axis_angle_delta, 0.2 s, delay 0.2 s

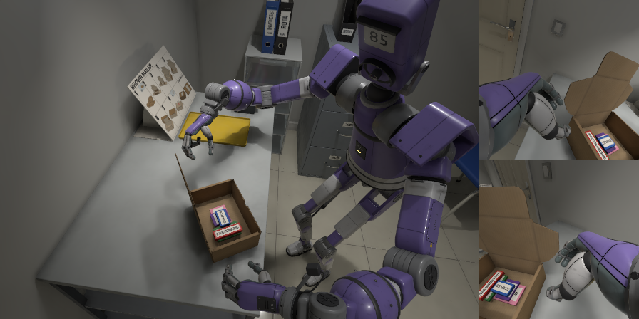R 579 -200 166, 1 59 -81, 100 -2 0, 49, tips 15 15 125, 23 78 125, 6 79 126, -10 41 66. L 608 220 163, -3 -82 -57, -99 10 -8, 40, tips 15 -19 125, 22 -75 125, 4 -74 125, -13 -75 122. Base. Camera 740 446 805, -31 -63 -71, -92 39 4

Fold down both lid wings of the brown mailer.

right position: 7.6 -1.0 3.1; rotation: 1.00 0.00 -0.06 19.5; gripper: 4.9; thumb: 0.0 0.0 0.0; index: 0.0 0.0 0.0; middle: 0.0 0.0 0.0; ring: 0.0 0.0 0.0
left position: 5.0 -2.1 3.1; rotation: -0.13 0.55 0.82 8.4; gripper: 4.0; thumb: 0.0 0.0 0.0; index: 0.0 0.0 0.0; middle: 0.0 0.1 0.0
base: 0.0 0.0 0.0
